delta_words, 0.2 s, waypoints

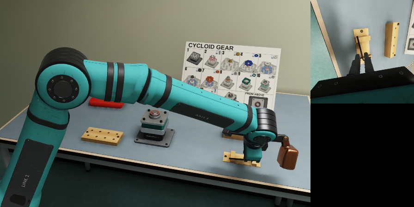R 310 697 872, 6 87 50, 11 -50 86, 13. Camera 749, 0 49 87, 100 1 0

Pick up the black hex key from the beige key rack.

R left 5 down 18 away 7 cw 1
